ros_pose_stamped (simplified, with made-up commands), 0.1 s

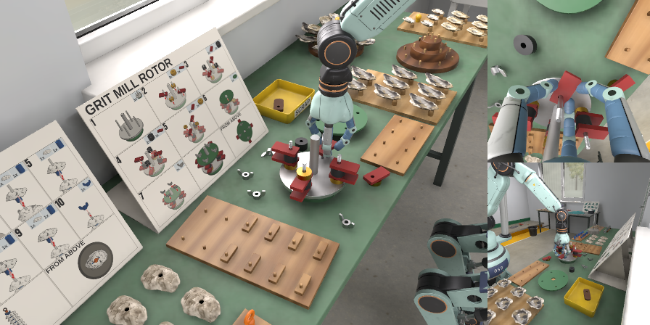R 432 155 806, -1 0 -100, -95 31 1, 29, tips 0 -27 147, 17 12 145, -17 11 144. Base. Camera 200 930 1441, 39 -66 -65, -88 -47 -6
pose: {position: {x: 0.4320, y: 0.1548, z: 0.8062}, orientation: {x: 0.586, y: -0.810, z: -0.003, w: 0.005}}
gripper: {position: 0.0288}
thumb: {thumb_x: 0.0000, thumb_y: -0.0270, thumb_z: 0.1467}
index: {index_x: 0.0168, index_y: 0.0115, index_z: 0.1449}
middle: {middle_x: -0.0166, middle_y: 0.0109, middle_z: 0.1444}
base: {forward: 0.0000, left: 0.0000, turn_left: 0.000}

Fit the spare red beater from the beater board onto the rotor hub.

pose: {position: {x: 0.4316, y: 0.1545, z: 0.7922}, orientation: {x: 0.587, y: -0.810, z: 0.000, w: 0.002}}
gripper: {position: 0.0135}
thumb: {thumb_x: 0.0000, thumb_y: -0.0138, thumb_z: 0.1418}
index: {index_x: 0.0162, index_y: 0.0037, index_z: 0.1431}
middle: {middle_x: -0.0148, middle_y: 0.0008, middle_z: 0.1415}
base: {forward: -0.0001, left: 0.0002, turn_left: 0.000}
